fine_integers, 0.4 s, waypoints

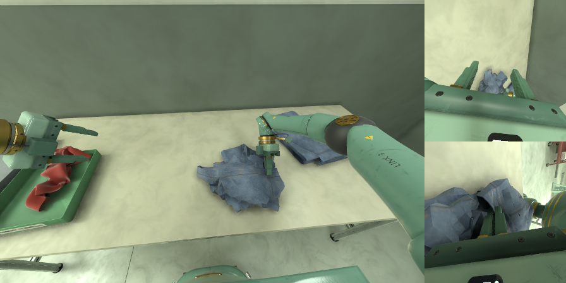R 446 -279 856, -69 1 -72, -72 1 69, 3. L 445 315 1087, 52 -37 -77, 62 -45 64, 66. Base. Head -6 46. Camera 145 -8 1378, 69 -7 -72, -10 -99 0
44627,-27879,85579,17594,-17889,-7236,255,44502,31492,108690,22210,11301,4193,6628,0,0,0,-1002,8003

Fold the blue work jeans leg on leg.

44876,-27802,86852,18135,-17846,-6980,463,44629,31308,108426,22416,10655,4394,6628,11,62,2,-1004,7987
